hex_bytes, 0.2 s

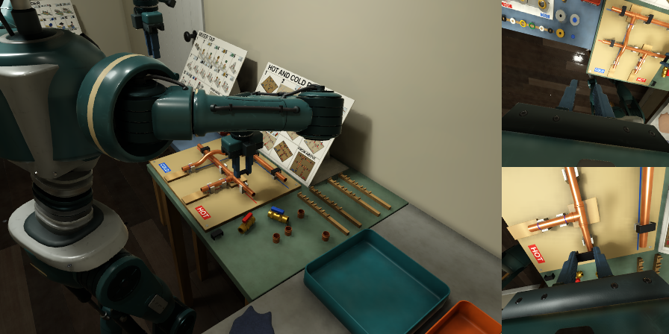R -20 588 812, 0 100 -1, 83 1 56, 30. L -296 320 1059, 0 100 0, 57 0 -82, 30. Base. Camera 683, 0 58 82, 100 -1 0

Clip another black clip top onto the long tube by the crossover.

A2781A8127F580F7EAFFE800800800800800800B96800800800
